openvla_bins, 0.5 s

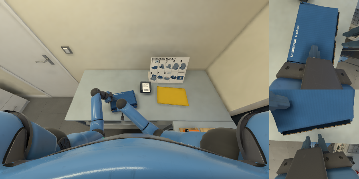R -98 187 823, -3 39 92, 98 -19 11, 28. L -182 101 874, 55 33 77, 23 83 -52, 0. Base. Head 0 58. Camera 904, 0 -53 -85

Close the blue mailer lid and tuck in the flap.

129 128 127 128 128 128 77 129 134 136 128 128 128 1 128 128 128 128 128
